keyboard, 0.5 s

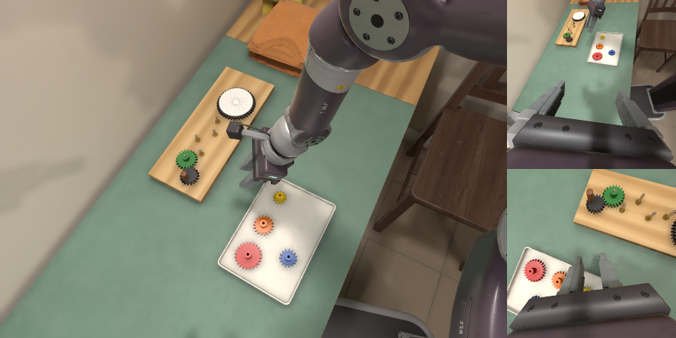R -43 645 292, -48 87 -1, -3 0 100, 30. L -117 455 -155, 9 68 73, 89 27 -36, 94. Base. Camera 1542, -4 90 43, 100 5 0

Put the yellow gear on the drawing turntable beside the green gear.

R> d58 f29 s26 q2 j1
